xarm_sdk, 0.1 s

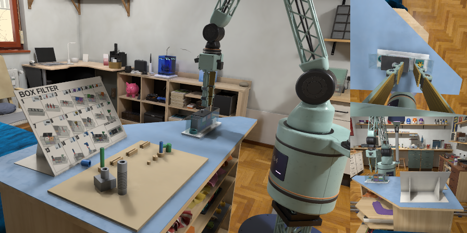R 397 -316 147, 0 -1 -100, -63 -78 1, 38. Base. Camera 751 1014 465, -14 -95 -29, -99 13 6
arm.set_servo_cartesian([396.9, -315.5, 146.6, 179.3, -0.4, -39.0])
arm.set_gripper_position(183)
base.move(0.0, 0.0, 0.0)

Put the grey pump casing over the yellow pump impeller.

arm.set_servo_cartesian([437.7, -262.7, 147.6, 179.8, -0.2, -40.5])
base.move(0.0, 0.2, 0.0)
